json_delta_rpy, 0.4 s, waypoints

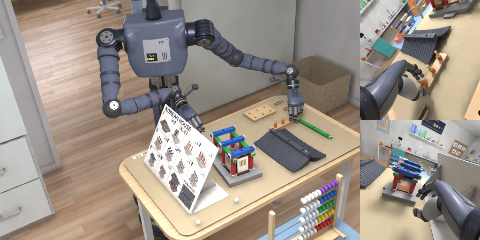R 329 171 120, 26 40 -88, 92 17 35, 31, tips 15 24 124, 24 70 126, 6 70 126, -10 40 66, -21 39 60. L 181 637 51, 0 -1 -100, -100 2 0, 28, tips 15 -25 124, 24 -69 126, 6 -68 125, -10 -40 66, -21 -39 60. Base. Camera 1990 133 1263, -84 -3 -55, 3 100 -9

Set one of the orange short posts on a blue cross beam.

{"right": {"position": {"x": 0.0, "y": -0.1, "z": -0.4}, "rotation": {"roll": -0.5, "pitch": 0.1, "yaw": -0.5}, "thumb": {"thumb_x": -0.8, "thumb_y": -0.9, "thumb_z": 0.1}, "index": {"index_x": 0.0, "index_y": 0.5, "index_z": 0.0}, "middle": {"middle_x": 0.0, "middle_y": 0.1, "middle_z": 0.0}, "ring": {"ring_x": 0.0, "ring_y": 0.1, "ring_z": -0.3}, "little": {"little_x": 0.3, "little_y": -0.1, "little_z": 0.0}}, "left": {"position": {"x": 0.3, "y": 0.5, "z": -12.3}, "rotation": {"roll": 0.1, "pitch": 0.0, "yaw": 0.0}, "thumb": {"thumb_x": 0.1, "thumb_y": 0.5, "thumb_z": 0.1}, "index": {"index_x": 0.0, "index_y": 0.1, "index_z": 0.0}, "middle": {"middle_x": 0.0, "middle_y": -0.2, "middle_z": 0.1}, "ring": {"ring_x": 0.0, "ring_y": -0.1, "ring_z": 0.3}, "little": {"little_x": 0.0, "little_y": -0.5, "little_z": -0.7}}}
